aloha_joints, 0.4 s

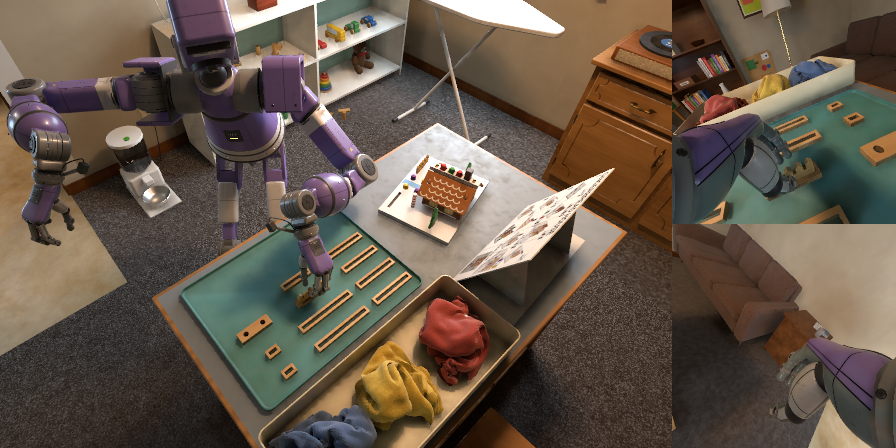R joints 141 86 -105 127 -118 80 -112, 458 -367 1002, 0 0 -100, 90 -43 0, 34, tips 15 22 125, 24 71 126, 6 71 125, -10 40 66. L joints 54 42 -27 118 16 -92 79, 544 254 872, 21 -17 -96, -75 -65 -5, 25, tips 15 -27 125, 24 -67 125, 7 -66 125, -10 -40 66. Torso joints 397. Base. Camera 1143 317 1816, -65 1 -76, 1 100 -1
[0.941, 0.739, -0.479, 2.053, 0.273, -1.597, 1.381, 0.26, 0.015, -0.027, 0.125, 0.024, -0.067, 0.125, 0.007, -0.066, 0.125, -0.010, -0.040, 0.066, 2.454, 1.502, -1.827, 2.213, -2.068, 1.390, -1.958, 0.35, 0.015, 0.022, 0.125, 0.024, 0.071, 0.126, 0.006, 0.071, 0.125, -0.010, 0.040, 0.066, 0.397, 0.000, 0.000, 0.000]

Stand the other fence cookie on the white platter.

[0.902, 0.736, -0.485, 2.035, 0.242, -1.547, 1.395, 0.26, 0.015, -0.027, 0.125, 0.024, -0.067, 0.125, 0.007, -0.066, 0.125, -0.010, -0.040, 0.066, 2.454, 1.502, -1.827, 2.213, -2.068, 1.390, -1.958, 0.35, 0.015, 0.022, 0.125, 0.024, 0.071, 0.126, 0.006, 0.071, 0.125, -0.010, 0.040, 0.066, 0.397, 0.000, 0.000, 0.000]
